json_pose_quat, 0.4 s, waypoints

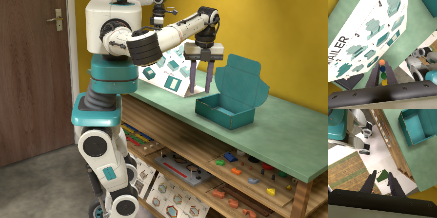R 346 -306 260, 0 9 -100, 100 1 0, 43. L 249 443 219, -4 0 -100, -6 -100 0, 20. Base. Camera 85 -1538 722, 10 91 -40, 99 -9 4
{"right": {"position": [0.346, -0.306, 0.260], "rotation": [0.031, -0.704, -0.709, -0.030], "gripper": 0.043}, "left": {"position": [0.249, 0.443, 0.219], "rotation": [0.000, 0.999, -0.032, -0.018], "gripper": 0.020}, "base": [0.000, 0.000, 0.000]}

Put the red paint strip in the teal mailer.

{"right": {"position": [0.346, -0.307, 0.260], "rotation": [0.032, -0.704, -0.709, -0.030]}, "left": {"position": [0.336, 0.316, 0.201], "rotation": [-0.005, 0.998, 0.062, 0.015], "gripper": 0.014}}
